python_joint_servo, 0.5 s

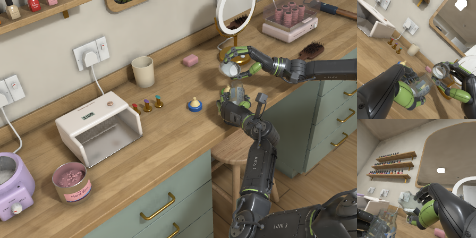R joints 63 38 -76 66 -139 -32 -130, 681 -116 128, 53 78 -34, 45 8 89, 43, tips 17 15 124, 21 72 125, 4 73 126, -13 71 122, -28 66 109. L joints 40 9 -57 87 -26 -46 146, 619 -79 59, 57 -79 -21, -81 -59 0, 43, tips 16 -16 125, 21 -74 125, 4 -75 125, -12 -73 121, -28 -69 109. Torso joints 320. Camera -47 652 820, 61 -45 -65, -64 -76 -8
right.servo_j([1.101, 0.659, -1.334, 1.149, -2.430, -0.551, -2.265])
right.gripper.move(0.043)
right.move_thumb(0.017, 0.015, 0.124)
right.move_index(0.021, 0.072, 0.125)
right.move_middle(0.004, 0.073, 0.126)
right.move_ring(-0.013, 0.071, 0.122)
right.move_little(-0.028, 0.066, 0.109)
left.servo_j([0.695, 0.165, -1.003, 1.523, -0.453, -0.795, 2.551])
left.gripper.move(0.043)
left.move_thumb(0.016, -0.016, 0.125)
left.move_index(0.021, -0.074, 0.125)
left.move_middle(0.004, -0.075, 0.125)
left.move_ring(-0.012, -0.073, 0.121)
left.move_little(-0.028, -0.069, 0.109)
torso.move(0.320)

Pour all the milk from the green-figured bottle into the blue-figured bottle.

right.servo_j([1.087, 0.639, -1.315, 1.117, -2.479, -0.625, -2.364])
right.gripper.move(0.028)
right.move_thumb(0.019, 0.055, 0.112)
right.move_index(0.020, 0.050, 0.119)
right.move_middle(0.004, 0.060, 0.122)
right.move_ring(-0.012, 0.067, 0.121)
left.gripper.move(0.028)
left.move_thumb(0.017, -0.054, 0.113)
left.move_index(0.021, -0.052, 0.120)
left.move_middle(0.004, -0.064, 0.122)
left.move_ring(-0.013, -0.069, 0.121)
